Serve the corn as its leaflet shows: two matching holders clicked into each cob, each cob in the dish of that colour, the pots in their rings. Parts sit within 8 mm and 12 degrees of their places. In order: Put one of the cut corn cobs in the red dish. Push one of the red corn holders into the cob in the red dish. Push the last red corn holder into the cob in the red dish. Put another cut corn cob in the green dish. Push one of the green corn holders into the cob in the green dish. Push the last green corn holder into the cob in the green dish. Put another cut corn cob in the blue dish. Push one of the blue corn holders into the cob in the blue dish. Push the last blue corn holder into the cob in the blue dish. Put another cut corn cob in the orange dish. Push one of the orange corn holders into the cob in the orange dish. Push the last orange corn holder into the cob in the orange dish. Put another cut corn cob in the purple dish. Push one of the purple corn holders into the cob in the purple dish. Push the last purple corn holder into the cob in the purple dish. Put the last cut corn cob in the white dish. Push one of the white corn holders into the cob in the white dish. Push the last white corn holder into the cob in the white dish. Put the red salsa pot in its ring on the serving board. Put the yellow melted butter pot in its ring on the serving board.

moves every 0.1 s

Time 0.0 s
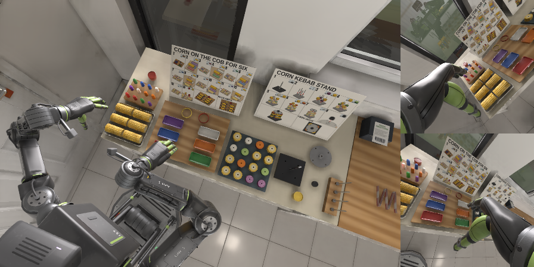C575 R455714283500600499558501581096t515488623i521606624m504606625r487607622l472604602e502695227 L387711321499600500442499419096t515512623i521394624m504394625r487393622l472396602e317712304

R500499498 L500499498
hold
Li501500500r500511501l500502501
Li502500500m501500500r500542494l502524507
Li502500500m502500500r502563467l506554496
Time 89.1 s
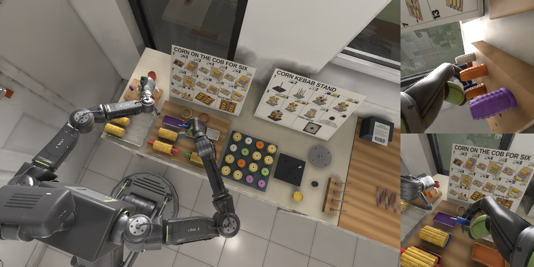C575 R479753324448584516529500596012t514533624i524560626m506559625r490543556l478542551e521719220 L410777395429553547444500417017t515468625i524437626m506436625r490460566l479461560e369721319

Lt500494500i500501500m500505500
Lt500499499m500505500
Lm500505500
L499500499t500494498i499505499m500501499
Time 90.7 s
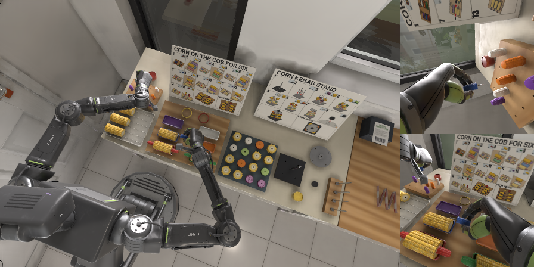C575 R476763314448584516529500596012t514533624i524560626m506559625r490543556l478542551e521719211 L411759393432558546445501417011t514465625i524438626m507440625r490459558l478459552e361708324

L502487477492497485500
R499498499 L503490475492497484500t502488496m499505498r500499499l500499499
Rt503508498m500496498 L503493475492497484500t502487496i499508497m499506498r499498499
L503494475491497483500t503486496i498509497e481499503
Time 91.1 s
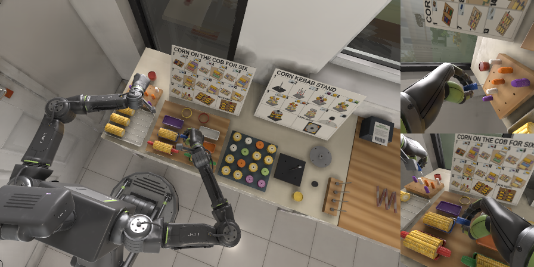C575 R476763314448584516529500596012t514533624i524560626m506559625r490543556l478542551e521718211 L414755381449578535449505414011t514465625i524438626m506440625r490458556l478458551e353706326

R499499500500500499500 L503497475491497483500e483500503
L503498476491498484500
R498499499 L502500475491498484500t502488496i499508498m500505498
L502498475491497483500t502486496
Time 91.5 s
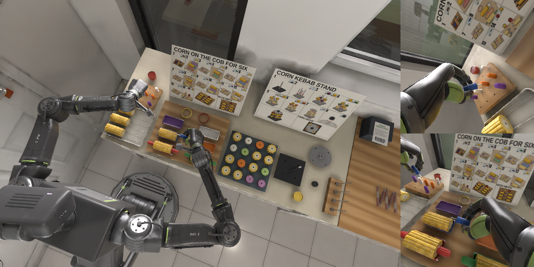C575 R476763314449584516529500596012t515532624i524560626m506558625r490543556l478542551e521719211 L417754370470592523453507412011t515465625i524438626m506440625r490457556l478458551e344707327

L502501475491497483500t502490497i499507498m500503499
L503501475491498484500t502489496m500504498
L502501475491498484500t502490497
L502501475491497483500
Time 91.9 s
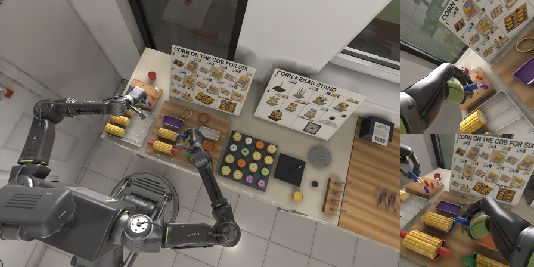C575 R476763314449584516529500596012t515532624i524560626m506558625r490543556l478542551e521719211 L420755359493599510458507409011t515465625i524438626m506440625r490457556l478458551e336713326

L502501475491497483500e482512497
Rt501508498 L503501475491498483500e483512496
L503502476491498484500e483515495
L502505475491497484500e483519494
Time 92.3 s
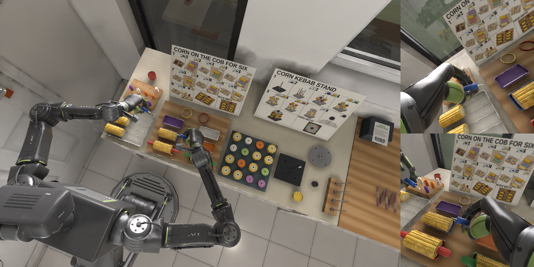C575 R476763314449584516529500596012t515532624i524560626m506558625r490543556l478542551e521718211 L423756347518598498464505407011t515466625i524438626m506440625r490457556l478458551e329719325

L502507475492497483500e483519493
L502509475492498483500e483521491
L502509475491498484500
L503509476491498484500
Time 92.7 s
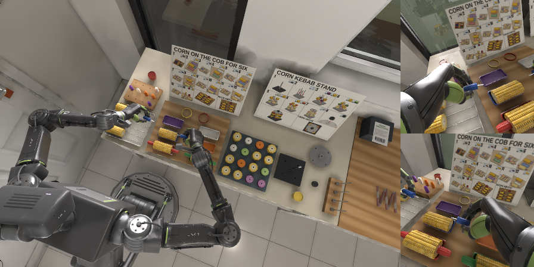C575 R476763314449584516529500596012t515532624i524560626m506558625r490543556l478542551e521719211 L426760336542590488469502405011t515466625i524438626m506440625r490457556l478458551e322728321

L502508481493498487500
L501506486495499490500
L500503491497499494500
L500501495499500497500
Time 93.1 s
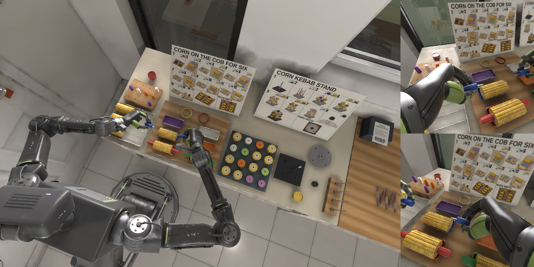C575 R476763314449584516529500596012t515532624i524560626m506558625r490543556l478542551e521719211 L427763330556581483471500404011t515466625i524438626m506440625r490457556l478458551e318735317

L500500497
L499499499500500499500
hold
hold
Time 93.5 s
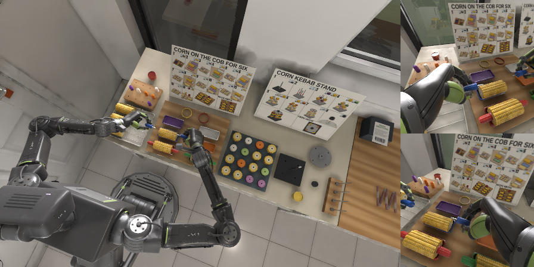C575 R476763314449584516529500596012t515532624i524560626m506558625r490543556l478542551e521719211 L428763329557580482471500404011t515466625i524438626m506440625r490457556l478458551e317736316

hold
R499510499500501500500 L498513500500498500500
R498522499 L497525500500496500500
R498527499 L498529499t503488497m500503499
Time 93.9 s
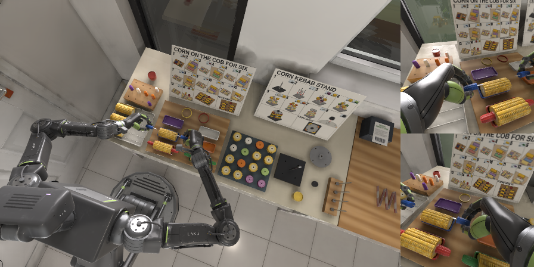C575 R476768314449584516530500595012t515532624i524560626m506558625r490543556l478542551e521720211 L427768329557580484474500404011t515466625i524438626m506440625r490457556l478458551e317739314

R499525499 L499526500e499511493
R499521499 L499522500e499507495
R499515499 L499515499
R499508499 L499509499
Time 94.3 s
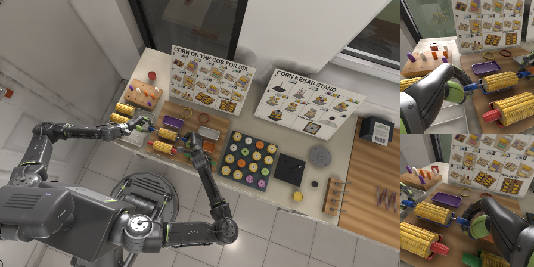C575 R476778314449584516530500595012t515532624i524560626m506558625r490543556l478542551e520724212 L427778329558580484474500403011t515465625i524438626m506440625r490457556l478458551e317743312

R499504499 L499505499
R499501500
hold
hold
R499499499
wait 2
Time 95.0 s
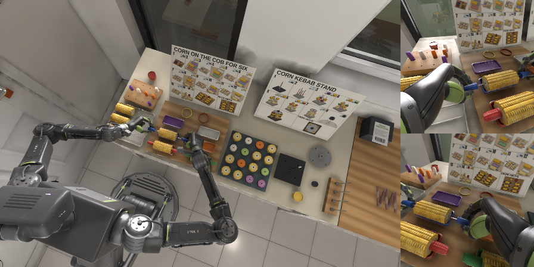C575 R476779314449584516530500595012t515532624i524560626m506558625r490543556l478542551e520724212 L427779329558580484474500403011t515465625i524438626m506440625r490457556l478458551e317744311

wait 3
R500498500
hold
hold
Lt502490497
hold
hold
R497499500 L501499499501500502500
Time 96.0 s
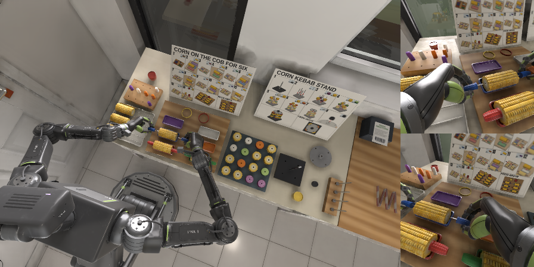C575 R476779314449584516530500595012t515532624i524560626m506558625r490543556l478542551e520724212 L427779329558580484474500403011t515465625i524438626m506440625r490457556l478458551e317744311

R494499501500501500500 L502499499501500503500
R493499502 L503498498
R494498502t500508498i500495499 L504498498
R495498501 L504499498
